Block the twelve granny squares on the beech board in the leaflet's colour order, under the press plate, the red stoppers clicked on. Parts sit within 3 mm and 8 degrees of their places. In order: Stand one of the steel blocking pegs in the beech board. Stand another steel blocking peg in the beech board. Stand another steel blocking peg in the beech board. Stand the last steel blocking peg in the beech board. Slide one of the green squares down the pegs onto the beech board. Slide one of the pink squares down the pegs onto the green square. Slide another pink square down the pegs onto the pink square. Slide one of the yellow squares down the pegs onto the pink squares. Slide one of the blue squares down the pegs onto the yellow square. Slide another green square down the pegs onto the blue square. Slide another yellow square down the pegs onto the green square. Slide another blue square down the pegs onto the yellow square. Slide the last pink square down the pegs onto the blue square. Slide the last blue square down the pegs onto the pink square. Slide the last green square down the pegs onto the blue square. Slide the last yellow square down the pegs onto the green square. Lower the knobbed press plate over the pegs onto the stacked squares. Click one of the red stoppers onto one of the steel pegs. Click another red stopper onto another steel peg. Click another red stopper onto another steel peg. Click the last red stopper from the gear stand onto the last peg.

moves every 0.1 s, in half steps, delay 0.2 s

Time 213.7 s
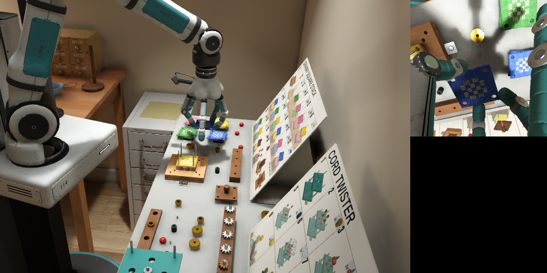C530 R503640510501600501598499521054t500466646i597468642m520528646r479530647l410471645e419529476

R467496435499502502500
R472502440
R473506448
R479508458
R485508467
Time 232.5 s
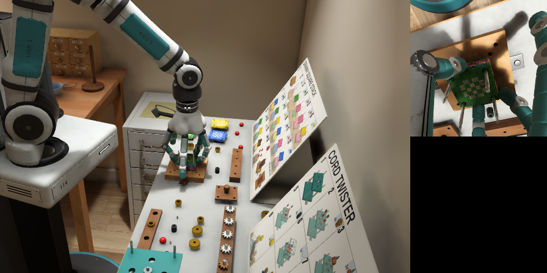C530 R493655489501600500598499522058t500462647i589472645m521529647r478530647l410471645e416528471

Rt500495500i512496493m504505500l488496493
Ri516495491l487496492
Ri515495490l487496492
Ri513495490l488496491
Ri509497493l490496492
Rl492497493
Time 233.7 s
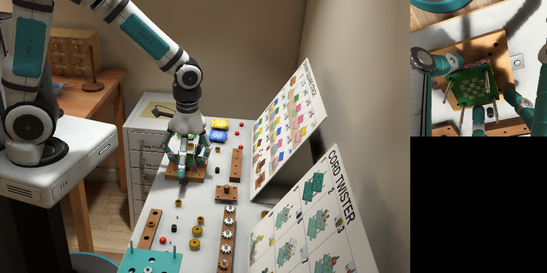C530 R493655489501600500598499522069t500457647i610464632m525534647r475534647l388463630e416528471

R498462499i503499497
R497450501i502499498
R497442501
R499434502i502499498
R507444519
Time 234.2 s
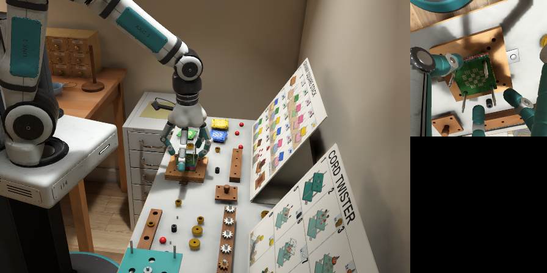C530 R493646489501600500598499522069t500457647i611464631m525534647r475534647l387463629e409527469

R515470544
R524494564499498502500
R530506573
R534508578502496501500
R532508581503494499500
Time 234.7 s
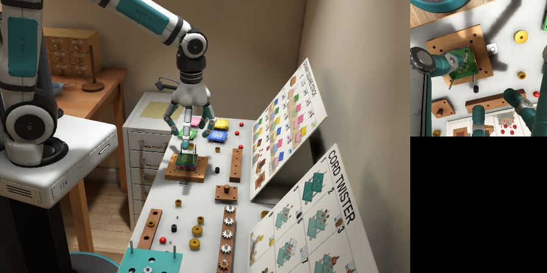C530 R497638500500600499597500522069t500457647i613463629m525534647r475534647l387463629e413528472

R530508585501494498500
R530510587501496498500
R530510587503496499500
R530510585503494499500
R529508582501494498500
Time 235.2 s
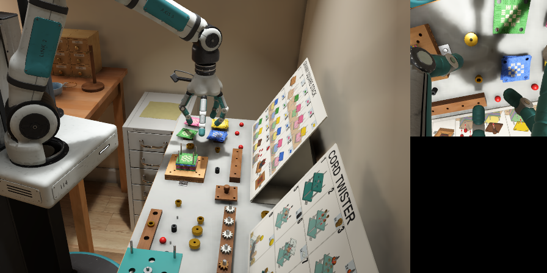C530 R506640521500600499597500526069t500457647i613463629m525534647r475534647l387463629e424531480

R527508581501496498500
R527510578503496499500
R524510574502494501500
R522514568
R520524559501498498500
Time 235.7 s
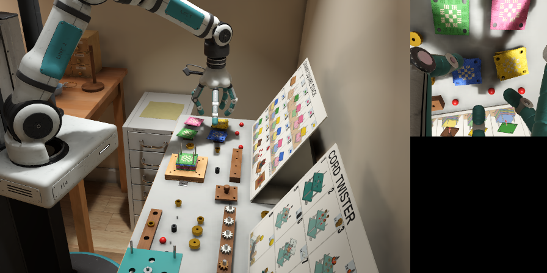C530 R515644546500600500595500531069t500457647i613463629m525534647r475534647l387463629e438541494

R515534540
R506544518
R501544503
R498540499
R498530499
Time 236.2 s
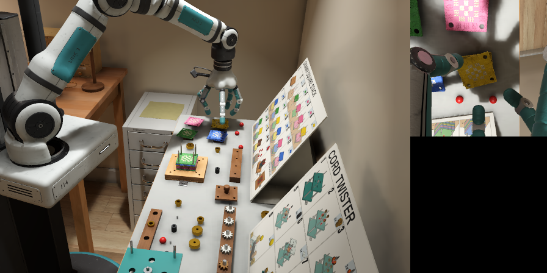C530 R519651557500600500595500533069t500457647i613463629m525534647r475534647l387463629e444547501

R498522499
R497514498
R497510498
R497506498
R498502499
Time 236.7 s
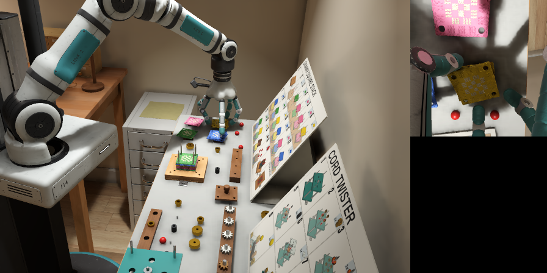C530 R519660557500600500595500533069t500457647i613463629m525534647r475534647l387463629e446549503

R498500499
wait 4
R498496499t500502500m498498500r502498500
Rt500505500m496495500r503495500
Rt500505500r503495500
Rt500505500m496495500r503495500
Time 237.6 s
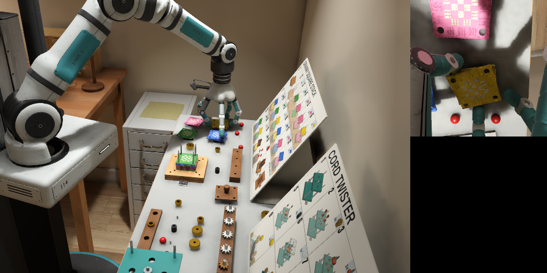C530 R519661557500600500595500533067t500458647i613463629m524534647r476533647l387463629e446550503

Rt500505500m496495500r504495500
Rt500503500m496495500r504495500
Rt500502499m498498499r502498499
Rt500506497i498501502m497496497r503496497l503501503
Rt500508497i494502505m496495497r504495497l505502505
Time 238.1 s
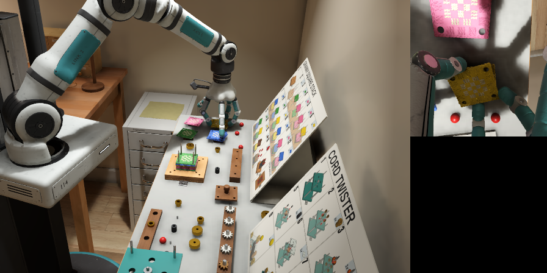C530 R519661557500600500595500533055t500463647i613463629m520528648r479528648l387463629e446550503

Ri492503507m497495498l506502505
Ri492503507r504494498l506502505
Ri495502504l506502505
Ri497501502m496496498l506502505
Rl506502504
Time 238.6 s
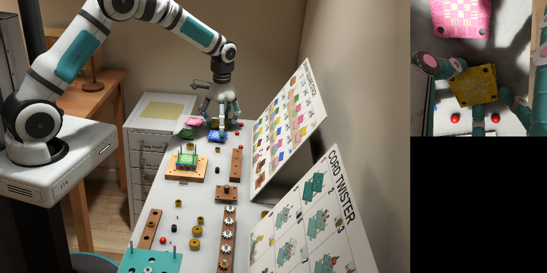C530 R519661557500600500595500533054t500464646i603467638m520527647r479528647l394466635e446550503

Ri499500501l506502504
Ri497501502l507502504
R498494499l507502504
R497492501
R497488501m497496499l507502504
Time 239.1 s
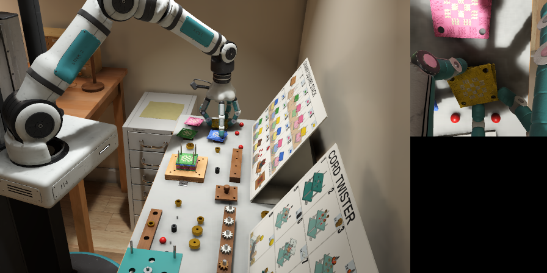C530 R519661557500600500595500533054t500464646i599468641m520527646r479528647l402468640e446550503

R498486499l507502503
R498480499
R497476498
R497472498
R497468498
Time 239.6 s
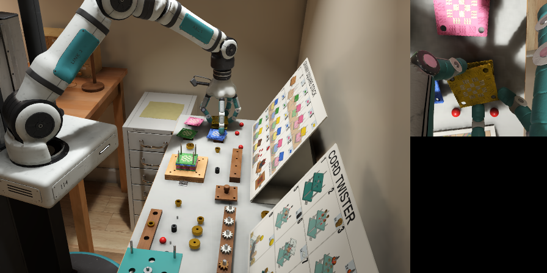C530 R519656557500600500595500533054t500464646i598469641m520527647r479528647l411471645e445548502

R497458498
R496450495
R492450483
R486456465500502500500
R479472447500504500500
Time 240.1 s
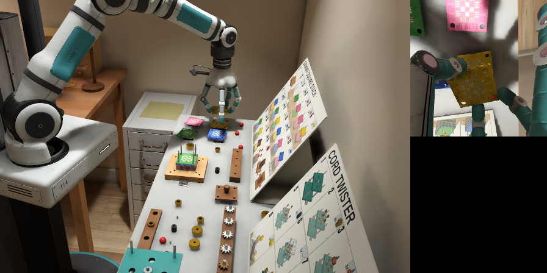C530 R518646555500600500595500533054t500464646i598469641m520527647r479528647l411471645e441544499

R473486434
R472492428500504500500
R471492425499506502500
R470492423
R469492422500504500500
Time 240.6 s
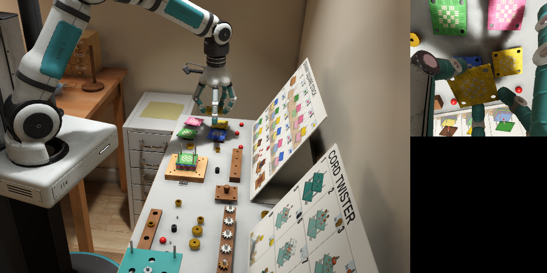C530 R512642538500600501596500529054t500464646i598469641m520527647r479528647l411471645e433536489

R468490419498506499500
R471490418498506499500
R470490420499504502500
R470490423499504502500
R473492426500504500500
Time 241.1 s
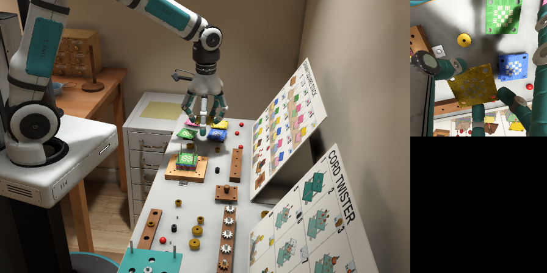C530 R504640517500600501597500525054t500464646i598469641m520527647r479528647l411471645e421530478

R473492429500504500500
R475496435
R477500439
R478506444497500501500
R479510451
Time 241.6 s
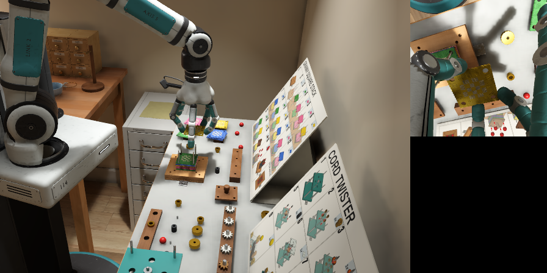C530 R498639500500600501598499522054t500464646i598469641m520527647r479528647l411471645e413528472

R483510459
R488508467i499500500r504493498
R493508481
R497508493
R498506499i497501502
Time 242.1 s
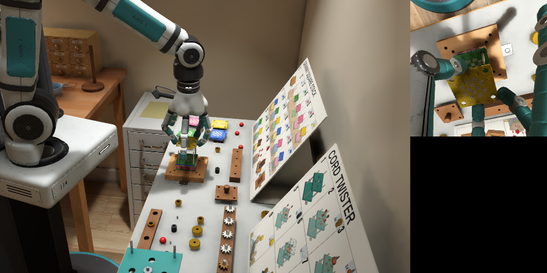C530 R494641489500600500598500522054t500464646i597469642m520527647r479528647l411471645e408527469

R497504501i496501502
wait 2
Ri498501501m498497499
hold
Ri497501501
R498500499
R497502501
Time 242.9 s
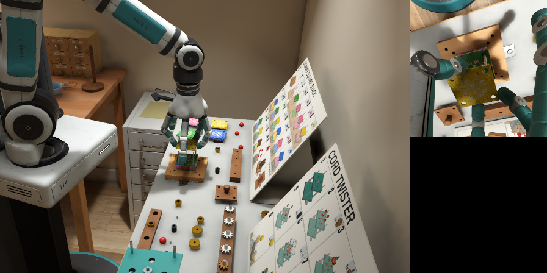C530 R493643489500600500598500522054t500464646i591470644m520527647r479528647l411471645e408527469

R497504501
R497504501
R498504499
R498504499
R498504499
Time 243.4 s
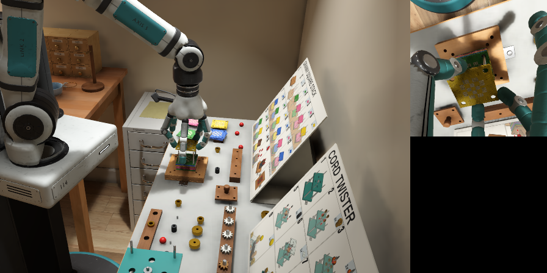C530 R493644489500600500598500522054t500464646i589471645m520527647r479528647l411471645e409527470

R498504499
R498504499
R498504499
R498502499
R498502499
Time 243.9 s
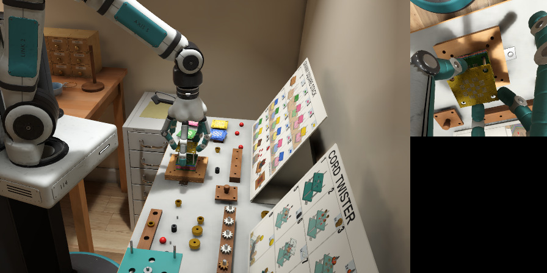C530 R493645489500600500598500522054t500464646i589471645m520527647r479528647l411471645e410527470

Rr505493497
R498502499
R498502499
R498502499
R499502497
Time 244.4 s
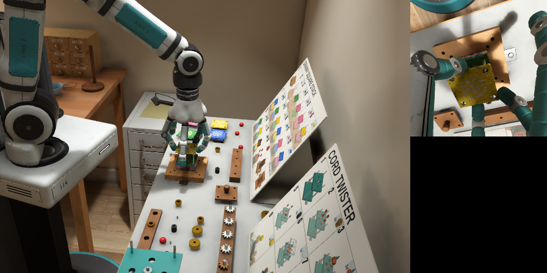C530 R493646489500600500598500522053t500464646i589471645m520527647r479528647l411471645e410527470

hold
R498502499
R498504499
R498506499
R498506499
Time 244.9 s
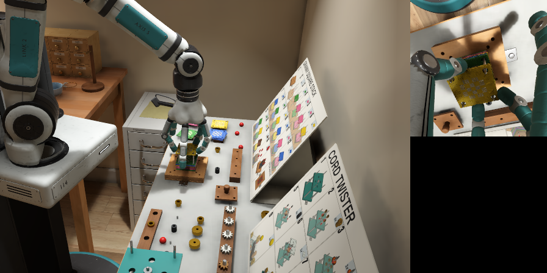C530 R493647489500600500598500522053t500464646i589471645m520527647r479528647l411471645e411527470

R498508499
R498508499
R498508499
R498508499
R498510499
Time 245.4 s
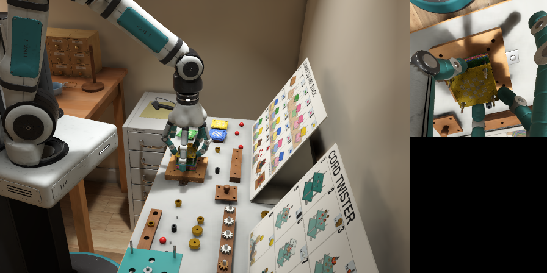C530 R493650489500600500598500522053t500464646i589471645m520527647r479528647l411471645e412527470

R498510499
R498510499
R498510499
R498508499
hold
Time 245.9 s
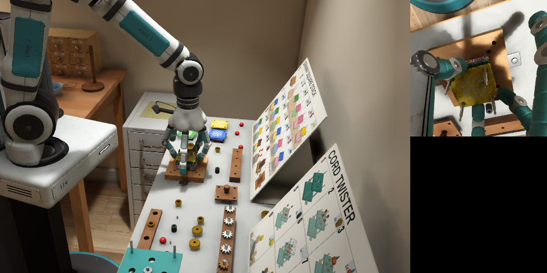C530 R493653489500600500598500522053t500464646i589471645m520527647r479528647l411471645e415528471

R498500499
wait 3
Rt500504499m499499500r502496499
Rt500499500m500499500r500499500
Rm500501500r500501500
Rt500499500m500501500r500501500
Rm501501500r499501500
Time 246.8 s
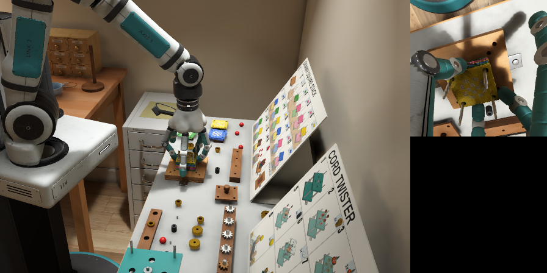C530 R493654489500600500598500522055t500463647i589471645m520527647r479528647l411471645e415528471

Rt500499500i502499499m501502500r499501500l498500499
Rt500495500i504499498m504505500r497504500l496499498
Rt500494500i512496493m504506500r497505500l486496493
Rt500496500i513496492l486495492
Rt500499500i513496492l484494489
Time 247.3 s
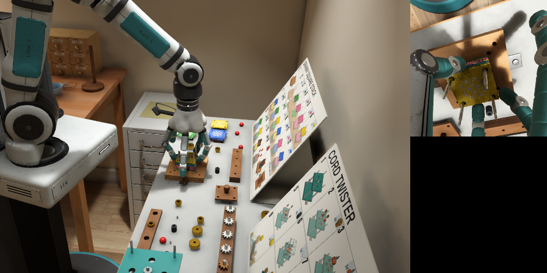C530 R493654489500600500598500522060t500461647i590471644m522529647r477530647l410471644e415528471

Rt500501500i511496493l489496491
Ri508497494l491497493
Ri507498494
Rl497499498
hold
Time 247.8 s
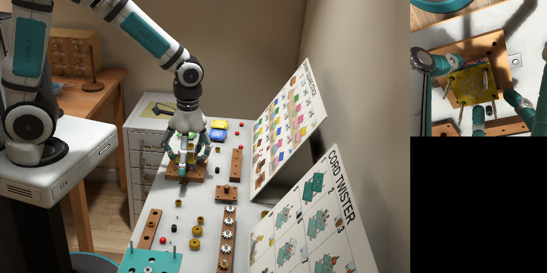C530 R493654489500600500598500522069t500457647i608465634m525534647r475534647l390464632e415528471

Ri502499498
Rl499500499
R498490499
R497476498
R497462498
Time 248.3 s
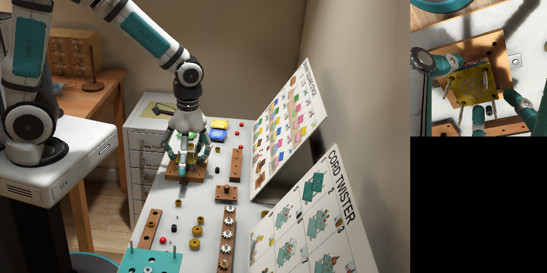C530 R493653489500600500598500522069t500458647i612463629m525534647r475534647l389464631e415528471

R498452499
R501444503
R502438508
R509450524
R523478547
